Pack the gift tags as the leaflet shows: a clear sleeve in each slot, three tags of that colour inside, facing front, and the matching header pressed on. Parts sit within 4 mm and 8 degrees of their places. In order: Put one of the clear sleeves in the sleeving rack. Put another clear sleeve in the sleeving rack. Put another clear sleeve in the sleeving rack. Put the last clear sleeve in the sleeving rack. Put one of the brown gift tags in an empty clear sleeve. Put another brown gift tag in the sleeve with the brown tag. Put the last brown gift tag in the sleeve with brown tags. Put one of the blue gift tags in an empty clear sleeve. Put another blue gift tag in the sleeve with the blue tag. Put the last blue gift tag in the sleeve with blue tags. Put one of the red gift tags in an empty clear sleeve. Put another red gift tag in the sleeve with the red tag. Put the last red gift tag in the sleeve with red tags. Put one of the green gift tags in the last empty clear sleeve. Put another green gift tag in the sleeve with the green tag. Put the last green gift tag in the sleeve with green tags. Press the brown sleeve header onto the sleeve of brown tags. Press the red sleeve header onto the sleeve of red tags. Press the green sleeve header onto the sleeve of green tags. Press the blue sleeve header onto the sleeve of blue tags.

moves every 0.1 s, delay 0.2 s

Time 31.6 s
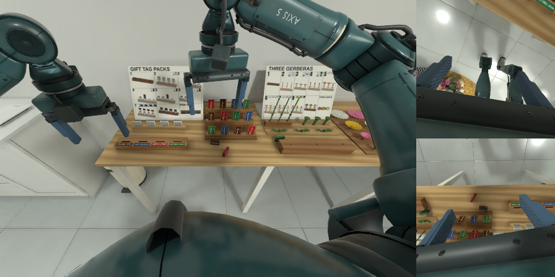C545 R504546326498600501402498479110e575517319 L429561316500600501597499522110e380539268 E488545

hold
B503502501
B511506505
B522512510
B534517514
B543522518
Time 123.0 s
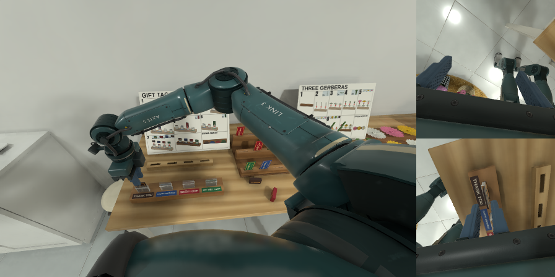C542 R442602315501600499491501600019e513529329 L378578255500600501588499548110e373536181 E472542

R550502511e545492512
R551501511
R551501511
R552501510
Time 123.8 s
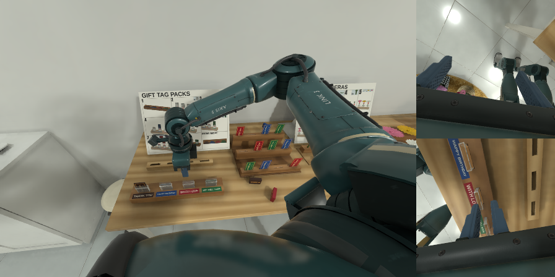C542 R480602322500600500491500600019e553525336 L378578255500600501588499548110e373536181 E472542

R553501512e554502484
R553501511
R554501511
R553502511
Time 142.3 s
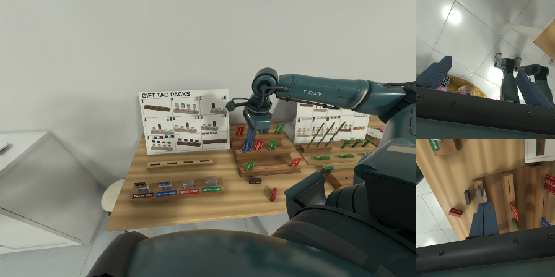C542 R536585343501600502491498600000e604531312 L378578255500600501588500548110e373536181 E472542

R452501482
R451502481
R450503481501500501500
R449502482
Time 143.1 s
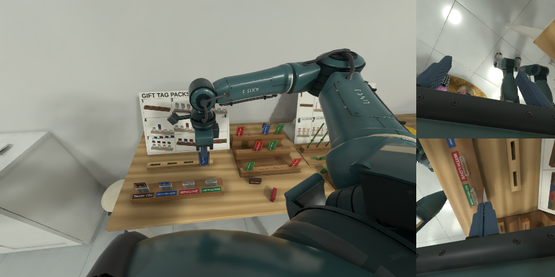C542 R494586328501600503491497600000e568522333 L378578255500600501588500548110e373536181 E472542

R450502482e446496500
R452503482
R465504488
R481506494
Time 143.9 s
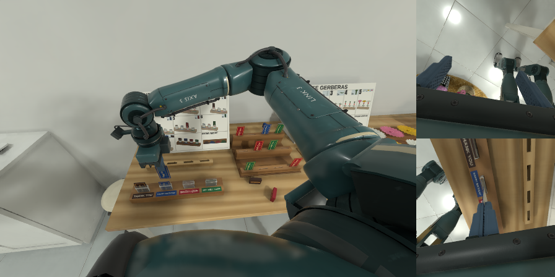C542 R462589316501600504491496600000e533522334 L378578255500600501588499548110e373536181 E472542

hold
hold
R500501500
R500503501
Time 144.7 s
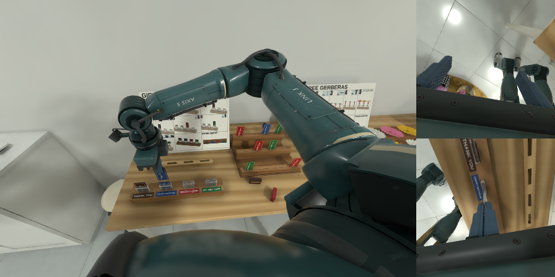C542 R460591316500600505492495600000e531523334 L378578255500600501588499548110e373536181 E472542

hold
R500502500
hold
hold
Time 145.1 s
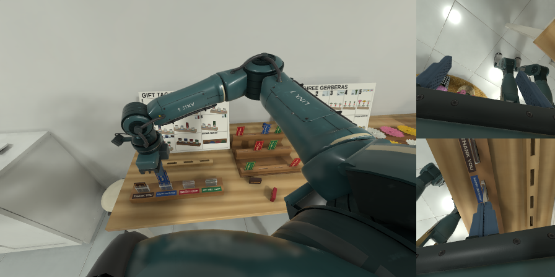C542 R461594316501600505491495600000e531524334 L378578255500600501588499548110e373536181 E472542

hold
R500501500
R500502500
R500503500
R500504499
R500504499
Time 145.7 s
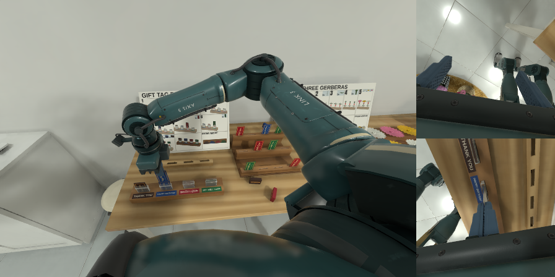C542 R461595316500600505491495600000e531525334 L378578255500600501588499548110e373536181 E472542

R500504500
R500503500
R500502500
hold
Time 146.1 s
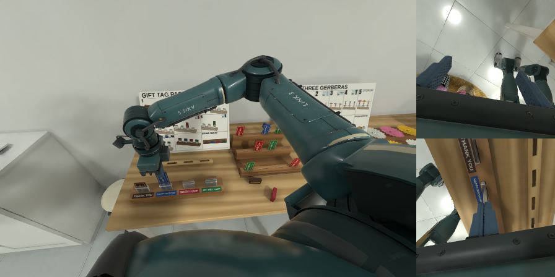C542 R460597316500600505491495600000e531526335 L378578255500600501588499548110e373536181 E472542

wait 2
R500504500
R500509500
R500511500
R500511500
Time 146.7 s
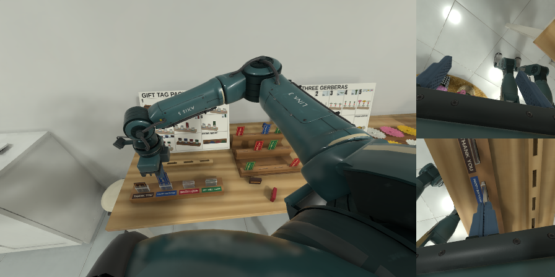C542 R460597316500600505491495600000e531526335 L378578255500600501588499548110e373536181 E472542

R500511501
R500511501
R500511501
R500511500
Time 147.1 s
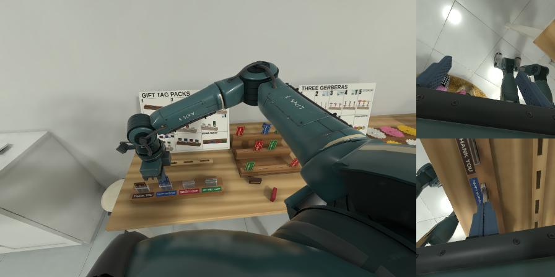C542 R461602316501600505492495600000e530529335 L378578255500600501588499548110e373536181 E472542

R500507500
hold
hold
R500500500500500500515
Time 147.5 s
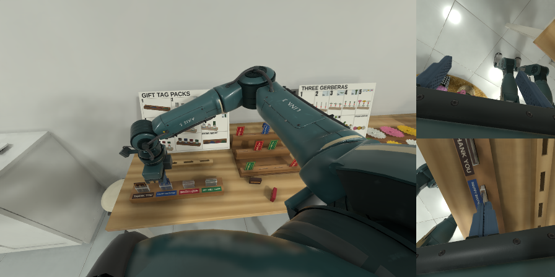C542 R461606316501600505491495600000e530531335 L378578255500600501588499548110e373536181 E472542

hold
hold
hold
hold
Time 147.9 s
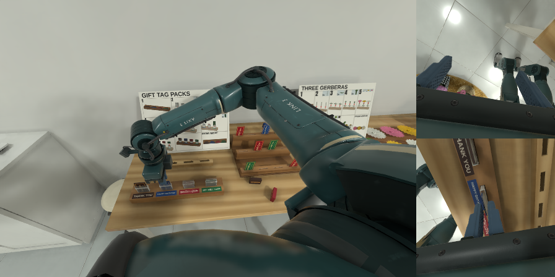C542 R461606316501600505492495600014e530531335 L378578255500600501588499548110e373536181 E472542

hold
R499493500
R499487500
R500489500
hold
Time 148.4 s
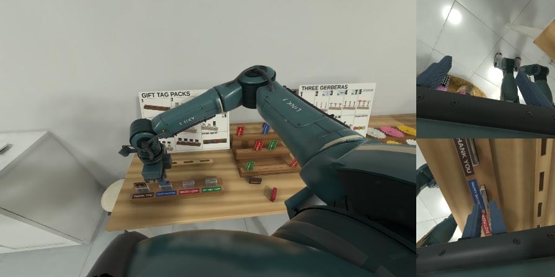C542 R460604316500600505491495600015e530531335 L378578255500600501588499548110e373536181 E472542

hold
hold
R512498508500500500504
R525495516
R536494522e540492505
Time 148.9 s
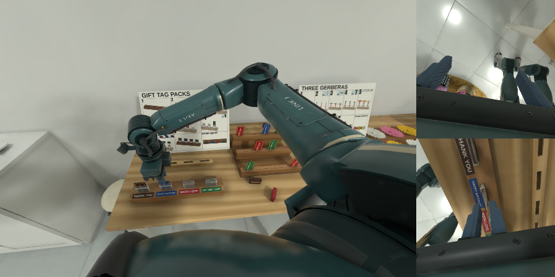C542 R460603316500600505491495600015e530529335 L378578255500600501588499548110e373536181 E472542

R540495524
R542496526499500499500
R543496527
R543495527
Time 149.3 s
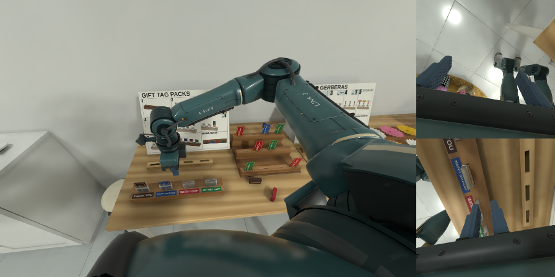C542 R474601324500600505492495600019e545527336 L378578255500600501588499548110e373536181 E472542

R542495527
R542495528499500500500
R542495528
R543493527e538498486
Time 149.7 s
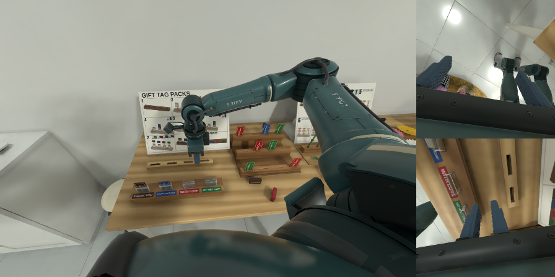C542 R492599336501600504492496600019e565527335 L378578255500600501588499548110e373536181 E472542

R542492526
R542493527
R541495528499500499500
R542495527
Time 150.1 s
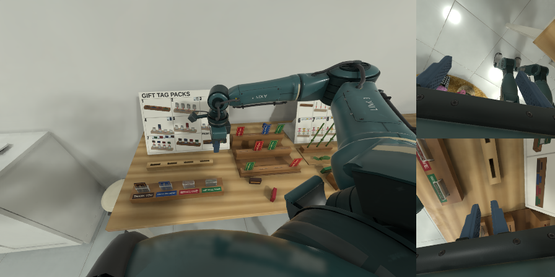C542 R510596347500600503491497600019e582527329 L378578255500600501588499548110e373536181 E472542

R543495526
R545497526
R547499528
R548501530
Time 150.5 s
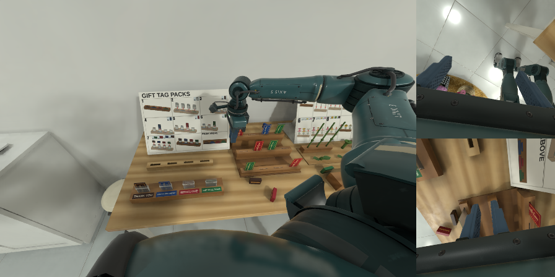C542 R528594359501600502491498600019e593529322 L378578255500600501588499548110e373536181 E472542

R548502531
R547501531
R547500531
R546500530e501499498
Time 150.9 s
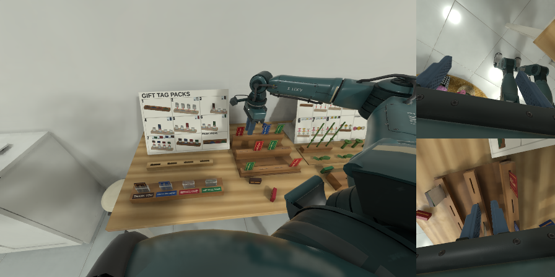C542 R548594371501600502491498600019e600532317 L378578255500600501588499548110e373536181 E472542

R544501528e499498500
R531501521e497499502
R517503511 Le500497500
R509504507
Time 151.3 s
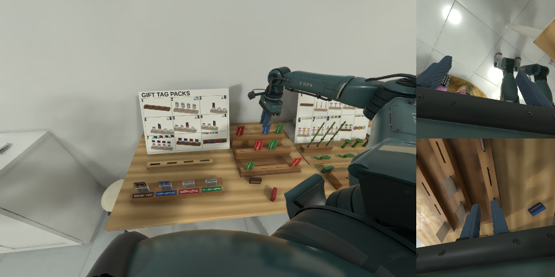C542 R567593384501600502491498600019e601531316 L378577255500600501588499548110e373536181 E472542

R508505506
hold
R502501501
hold
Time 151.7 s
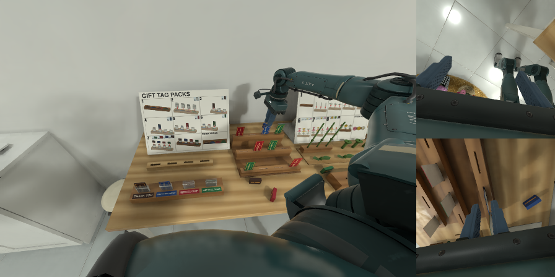C542 R573596387501600502491498600019e600531317 L378578255500600501588499548110e373536181 E472542

hold
R500505500
R501510499
R501512498
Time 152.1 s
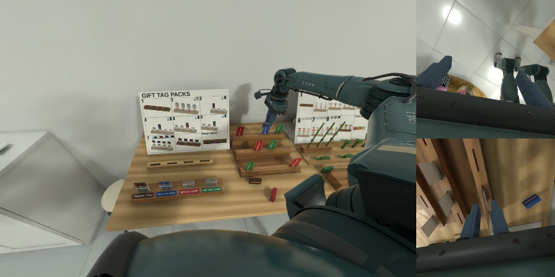C542 R574596388501600502491498600019e600531317 L378578255500600501588499548110e373536181 E472542

R500511498
hold
R500502499
hold
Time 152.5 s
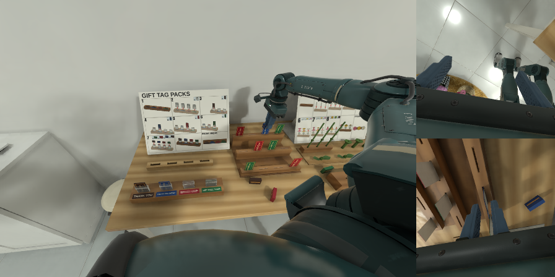C542 R574600387501600502491498600019e600532317 L378578255500600501588499548110e373536181 E472542

hold
R500500500500500500481
hold
hold
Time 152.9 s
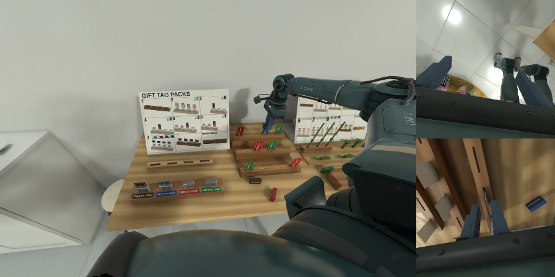C542 R574601387501600502491498600019e600532317 L378578255500600501588499548110e373536181 E472542

hold
hold
hold
hold
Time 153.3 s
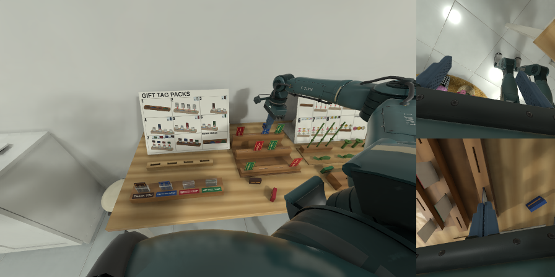C542 R574601387501600502491498600000e600532317 L378578255500600501588499548110e373536181 E472542

hold
R500494500
R500489500
R500486499
R499485499
R497477498
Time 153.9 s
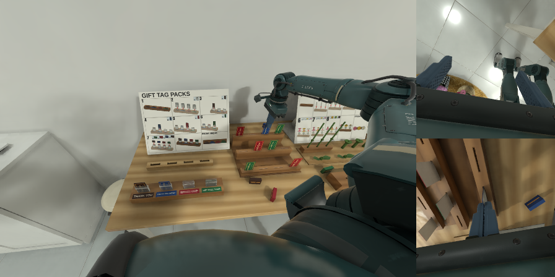C542 R574599387501600502491498600000e600532316 L378578255500600501588499548110e373536181 E472542

R495467497
R493463495
R490465492
R478479485
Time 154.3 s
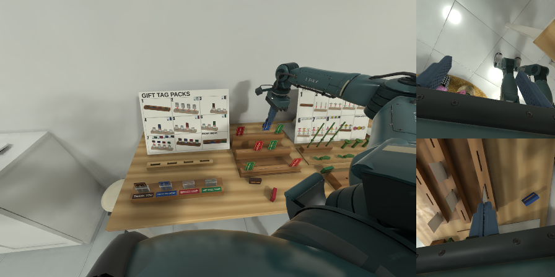C542 R573589386501600502491498600000e601530315 L378578255500600501588499548110e373536181 E472542

R465493477
R459500475
R459500475
R459501475
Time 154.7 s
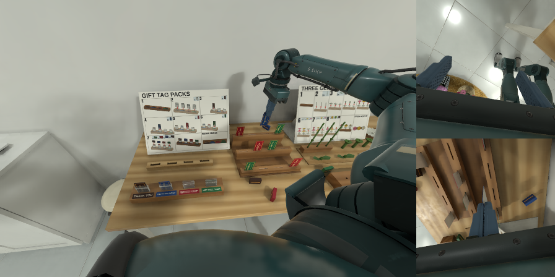C542 R564579380501600502491498600000e602529314 L378578255500600501588499548110e373536181 E472542

R459502474
R460502474
R460501475e489493508
R459499475 Le500500500
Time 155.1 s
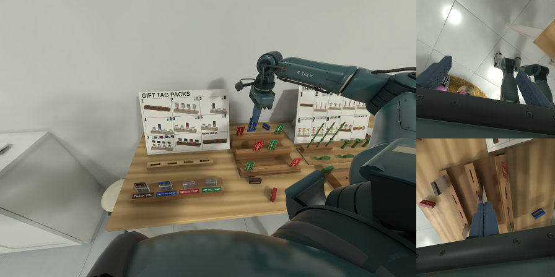C542 R547580369502600502491498600000e600528316 L378578255500600501588499548110e373536181 E472542

R459499475
R458502475
R458506474
R456506474
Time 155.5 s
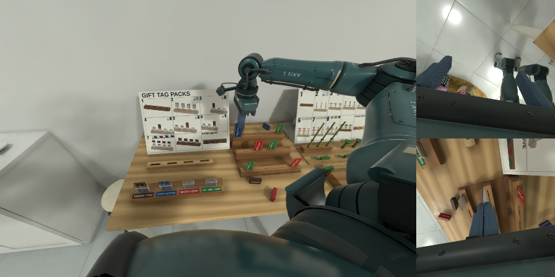C542 R529579359501600502491498600000e594524320 L378578255500600501588499548110e373536181 E472542

R457506473
R458506473500500501500
R459505473
R459504474
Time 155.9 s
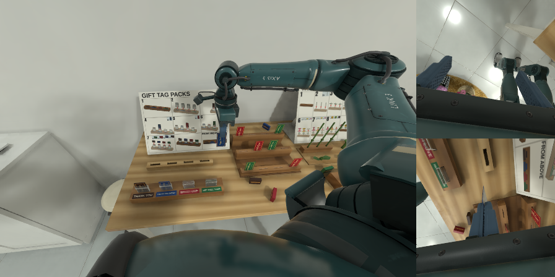C542 R513582349502600502491498600000e583522327 L378578255500600501588499548110e373536181 E472542

R458504473501500500500e460493511
R457504474e457492509
R457504475
R456504475
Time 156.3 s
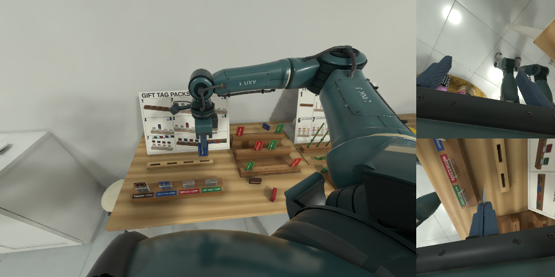C542 R494584336501600503492497600000e568520333 L378578255500600501588500548110e373536181 E472542

R457505475
R458506475
R461506477501500501500
R472506483
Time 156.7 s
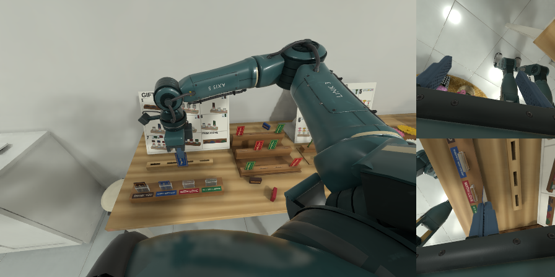C542 R475585325501600503492497600000e548519335 L378577255500600501588500548110e373536181 E472542

R483506489
R490506493
R491506494
R494504496
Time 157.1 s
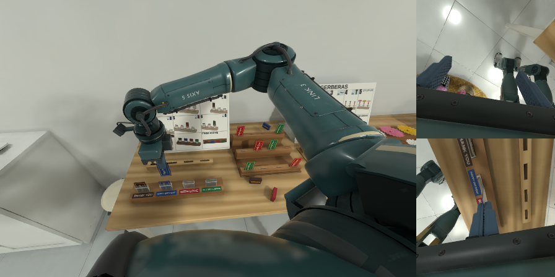C542 R463588318501600504492496600000e534520334 L378577255500600501588499548110e373536181 E472542

Re497497499
hold
hold
hold
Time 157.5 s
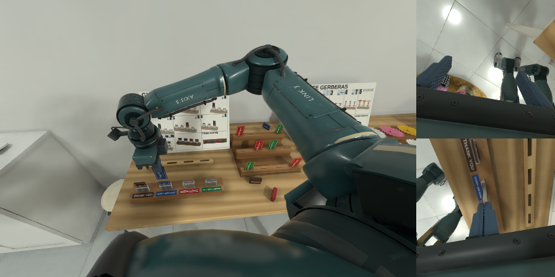C542 R460590316501600504492496600000e531520334 L378578255500600501588499548110e373536181 E472542

hold
R501501501
R502503501
R502506500
R501509500
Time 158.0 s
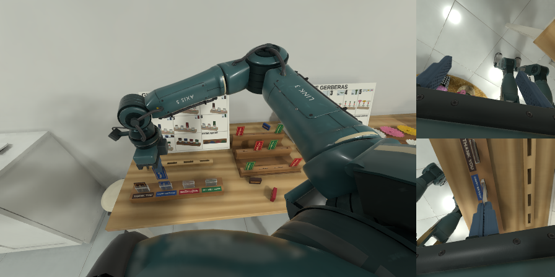C542 R461590317501600504492496600000e531520334 L378578255500600501588499548110e373536181 E472542

R500510500
R500509500
hold
hold
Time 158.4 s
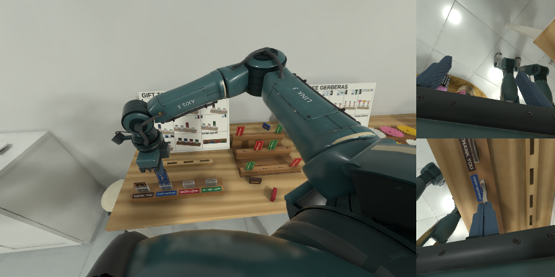C542 R461594316501600504492496600000e531522334 L378578255500600501588499548110e373536181 E472542

R500500500
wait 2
R500501499
hold
R499502500
R499503500
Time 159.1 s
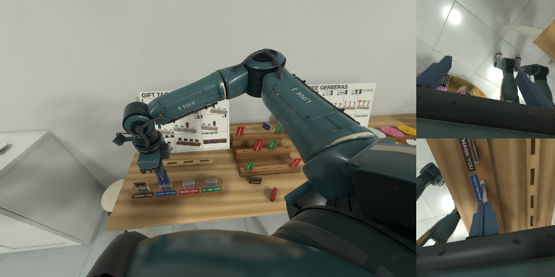C542 R461595316501600504492496600000e531522334 L378578255500600501588499548110e373536181 E472542

R500504500
R500503500
R500503500
R500503500
